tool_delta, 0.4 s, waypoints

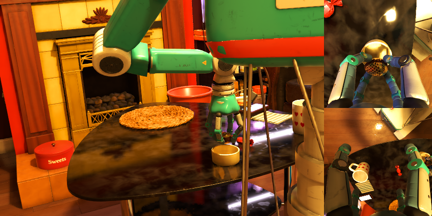R 407 180 1000, 0 100 0, -92 0 39, 126, tips 0 -73 123, 72 0 123, 0 72 123, -72 0 123. L 147 361 957, 0 100 0, 86 0 -51, 34, tips 0 23 123, 25 0 123, 0 -25 123, -21 0 123. Camera 436, -2 26 96, 100 8 0

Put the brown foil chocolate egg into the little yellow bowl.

R500500500 L501497523500500500485t500489495i483500493m500517493r514500494
